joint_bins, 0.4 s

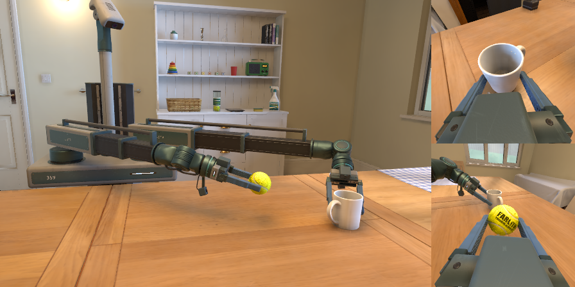R joints -44 128 128 53 -24 -55, 621 498 122, 43 87 -24, 90 -44 0, 65. L joints 57 191 227 56 -85 -87, 677 761 47, 73 -39 -56, -47 -88 1, 76. Torso joints 452. Camera 1405 195 411, -96 21 -20, 21 98 2

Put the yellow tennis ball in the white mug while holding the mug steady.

110 159 159 85 155 175 177 128 128 128 128 128 128 210 128
